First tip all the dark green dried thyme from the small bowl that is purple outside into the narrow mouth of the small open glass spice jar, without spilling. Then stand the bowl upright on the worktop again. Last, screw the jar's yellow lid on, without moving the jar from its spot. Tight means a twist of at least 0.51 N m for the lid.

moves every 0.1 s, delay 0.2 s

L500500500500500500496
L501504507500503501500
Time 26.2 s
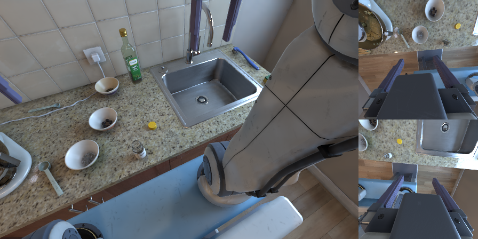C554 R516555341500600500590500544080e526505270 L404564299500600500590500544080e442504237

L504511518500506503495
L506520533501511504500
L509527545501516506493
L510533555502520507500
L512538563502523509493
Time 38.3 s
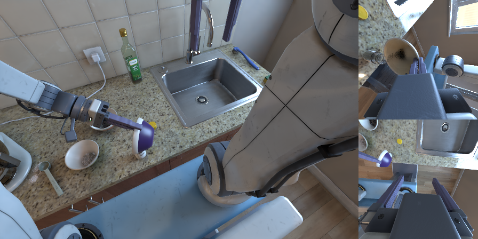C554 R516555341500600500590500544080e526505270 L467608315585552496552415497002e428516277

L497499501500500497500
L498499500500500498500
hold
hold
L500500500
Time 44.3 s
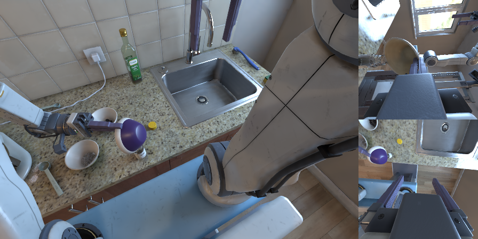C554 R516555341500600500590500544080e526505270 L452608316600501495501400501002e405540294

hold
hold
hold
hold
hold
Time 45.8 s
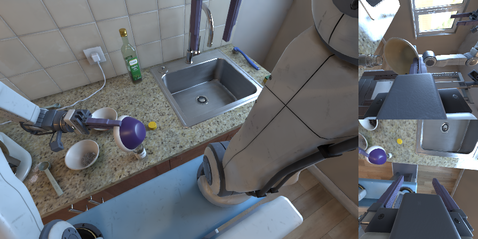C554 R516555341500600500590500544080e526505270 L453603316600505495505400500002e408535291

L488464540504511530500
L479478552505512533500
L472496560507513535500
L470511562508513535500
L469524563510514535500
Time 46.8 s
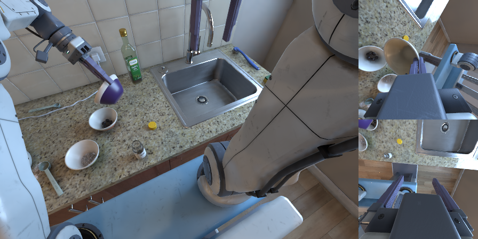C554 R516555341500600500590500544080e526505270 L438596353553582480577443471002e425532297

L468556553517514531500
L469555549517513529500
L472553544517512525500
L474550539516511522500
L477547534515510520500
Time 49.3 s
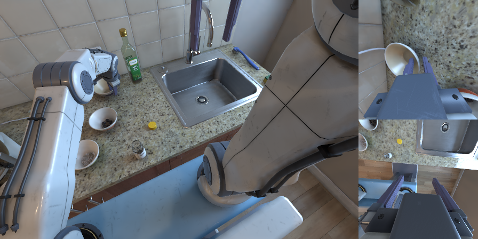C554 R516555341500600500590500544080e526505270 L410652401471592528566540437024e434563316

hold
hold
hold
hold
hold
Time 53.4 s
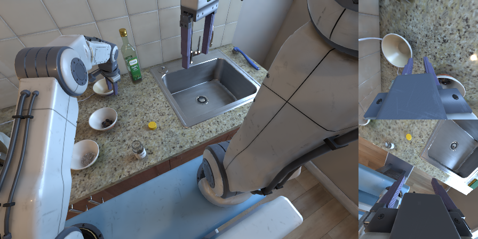C554 R507568343501600500558500581071e527504272 L416641390473595515577531444037e437553312

R465553507500444501500 L529479438472462487500
R465553507501444501495 L530480437472462487509
R466554507501444501500 L530482436471462487500
R466554506501444501500 L530483437471462487509
R467555506500444500500 L530485438471462487500
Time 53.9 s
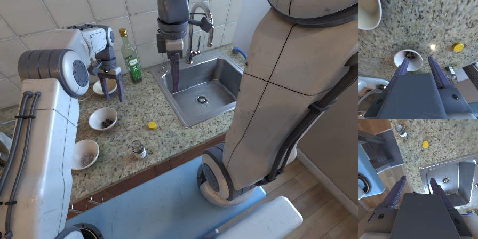C554 R492590347500600500481500598066e523504283 L427631365495595470599501486055e437554313

R468555507500444500496 L529488439472462487504
R469555507500444500500 L528491441473463487500
R471554506500445501500 L526494445474464488500
R473552505500448501500 L523499450476467489500
R476549505500452501500 L520504456477469489500
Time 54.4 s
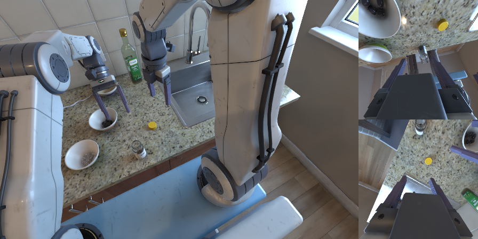C554 R478614349501600499416501554062e512508298 L439626340535575443590489541068e430550310

R479546505501456501500 L516512464480472490500
R482543504501460501500 L513519473482475491500
R485540503501467501500 L510526482486480493500
R488538502500475501500 L509529489489485495500
R491536502500485500500 L508529493
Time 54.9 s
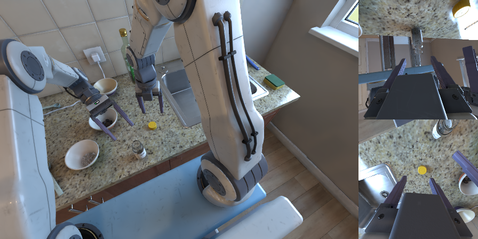C554 R469634351500600500401500490062e500515311 L447630323568550446564496577068e421547306

R494533501 L509526494497496499500
R497523501500497500500 L507518496
hold
hold
R500500500
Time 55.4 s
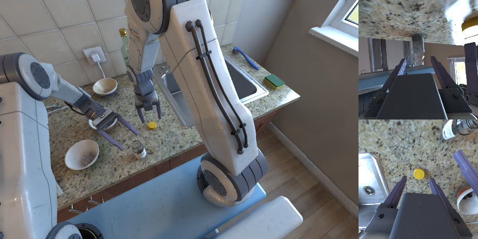C554 R466647352500600500404500472062e492523319 L450641321575543450555500583068e417555309

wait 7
R500501500 L501501499
R500508499 L506507496
R500516499500500500496 L511514493500500500503
R500522499 L516519490
R500523500500500500495 L517520489500500500488
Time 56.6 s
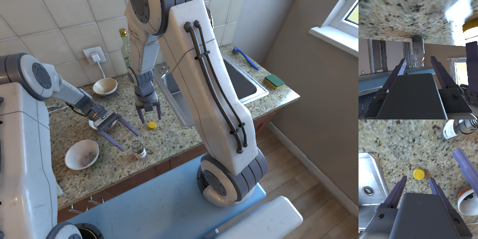C554 R466649352500600500404500472062e492524320 L451642320575544450555500583069e417555309

R500521500 L516518489
R500518500 L514515491500500500484
R500515500 L511511492
R500511500 L509509494
R500507500 L506505496
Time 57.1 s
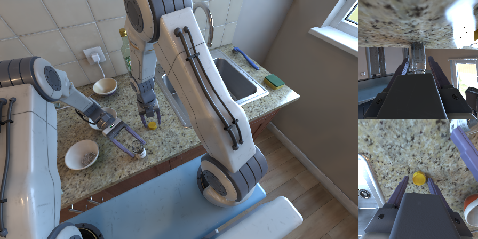C554 R466658352500600500404500472053e488529324 L458649316575544450556500583055e420558311

R500503500500500500503
hold
R500500500500500500476 L500500500500500500481
L500500500
hold
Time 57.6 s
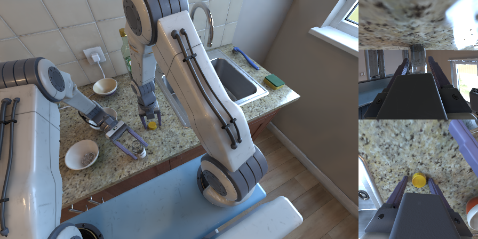C554 R466660352500600500404500472056e487531326 L460651314575544450556500583055e421559312

hold
R500500500500500500490 L500500500500500500490
R500500500500500500490 L500500500500500500490
R500500500500500500490 L500500500500500500490
hold
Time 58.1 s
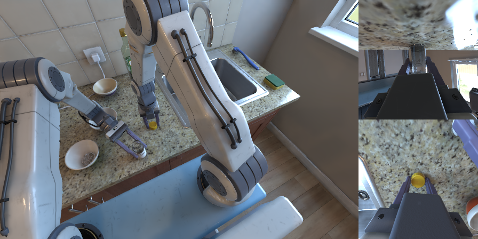C554 R466660352500600500404500472038e487531326 L460651315575544450556500583042e421559312

hold
hold
hold
R500489500
R500477500
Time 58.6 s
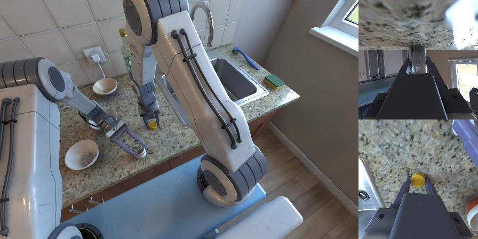C554 R466660352500600500404500472038e487531326 L460651315575544450556500583041e421559312

R499463498500498500500
R499453496500495500500
R499444489500491500500
R499439480500488500500
R497445466500486500500
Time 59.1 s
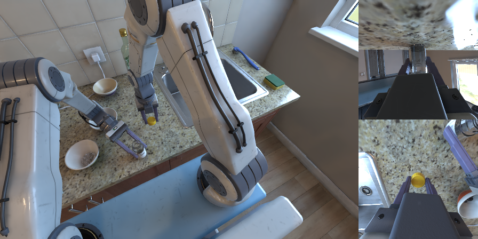C554 R466648351500600500405500469038e491525320 L460651314575544450556500583041e421559312

R496455454500486500500
R495470447499486500500
R495481445499488500500
R495491447499489500500
R496497450499490500500
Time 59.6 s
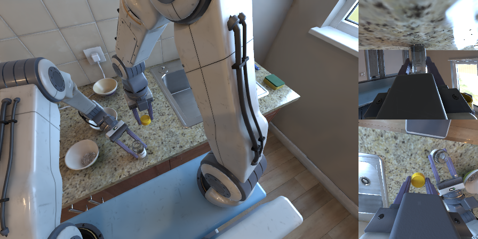C554 R464628335500600501413500451038e501512302 L460651315575544450556500583041e421559312

R496500456499491500500
R497502462499492500500
R497502468
R498503474500497500500
R498501483
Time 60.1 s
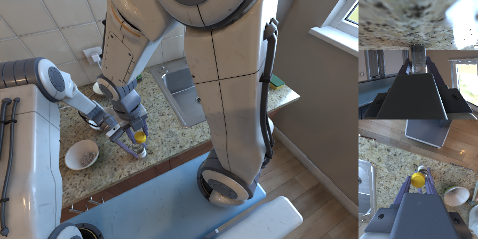C554 R462627316500600500420500439038e504508291 L460651315575544450556500583041e421559312

hold
hold
hold
hold
hold
hold
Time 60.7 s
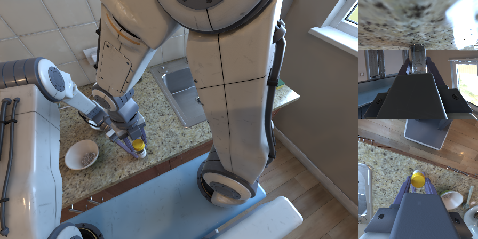C554 R462627310500600500421500438038e504508289 L460651315575544450556500583041e421559312

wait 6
R496501505
R491502510
R488505514
R488508514
R491511511
R494513508
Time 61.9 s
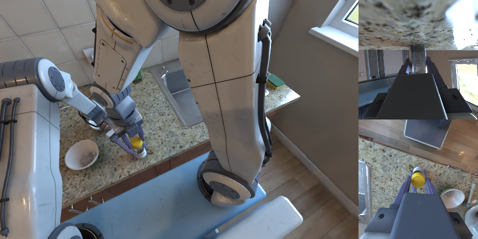C554 R459628314500600500421500438038e502509290 L460651315575544450556500583041e421559312

R496512505
R498511502
R499508501
R500507500
R500505500
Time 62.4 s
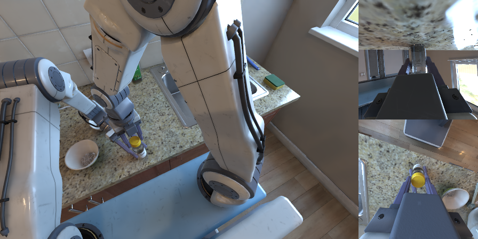C554 R457633316500600500421500438038e496511294 L460651315575544450556500583041e421559312

R500505500
R500505500
R501505500
hold
hold
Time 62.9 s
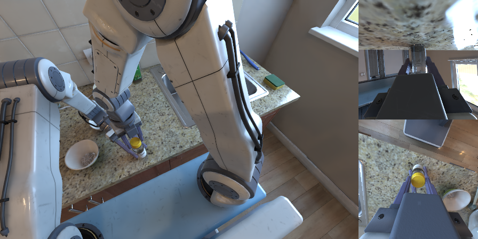C554 R457635316500600500421500438038e494512295 L460651315575544450556500583041e421559312

hold
R500504501
R499503502
R498502501
R498502500
R498502499
R499502498
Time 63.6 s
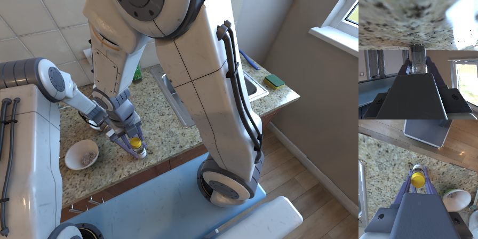C554 R457635317500600500421500438038e494512295 L460651315575543450555500583041e421559312

hold
R501502498
R502503498
R503503498
R503503499
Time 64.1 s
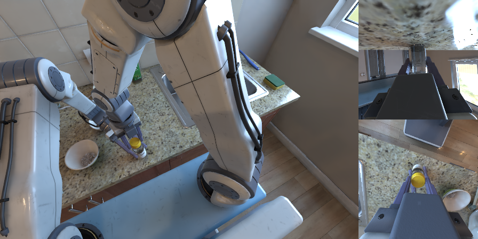C554 R456635316500600500422500438038e494512295 L460651315575544450556499583041e421559312

R504503500
R503503501
R503502502
R501502502
R499500502
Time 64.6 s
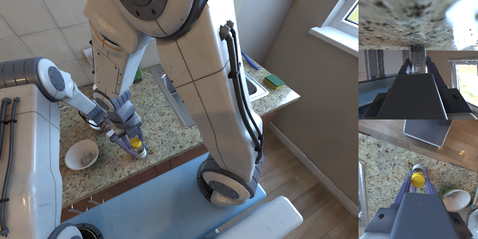C554 R457635316500600500422500438038e495512295 L460651315575544450556500583041e421559312

R498500502
R497500501
R498501500
R499501498
R500501498
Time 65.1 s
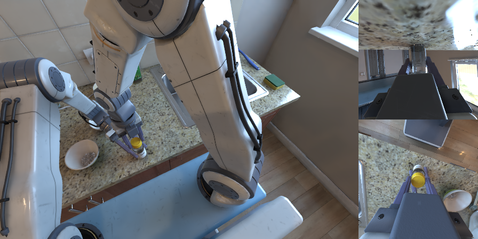C554 R457636317500600500421500438038e494512296 L460651315575543450556500583041e421559312

hold
hold
hold
R500500500
R500501500
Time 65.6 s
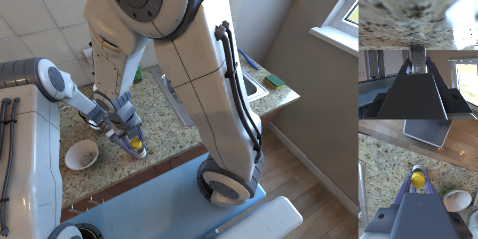C554 R457636316500600500422500438038e494512295 L460651315575544450556500583041e421559312

R500503500
R500505500
R500505500
R500505500500505500500
R500503500500521500500
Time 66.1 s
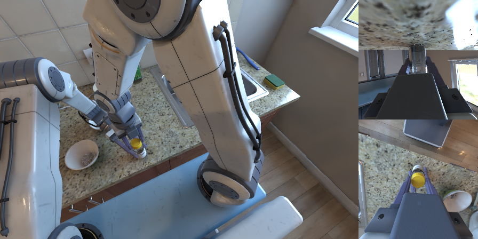C554 R457637316500600500421500438038e493513296 L460651315575544450556500583041e421559312

R500502500500539500500
R500502500500553500500
R500502500500558500500
R500502500500560500500
R500502500500560500500
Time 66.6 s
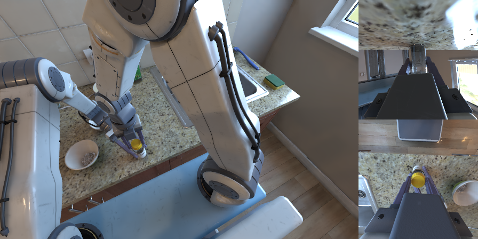C554 R457638316500600500405500469038e492513296 L459651315575544450556500583041e421559312

R500502500500561500500
R500501500500561500500
R500501500500561500500
R500501500500560500500
R500501500500560500500
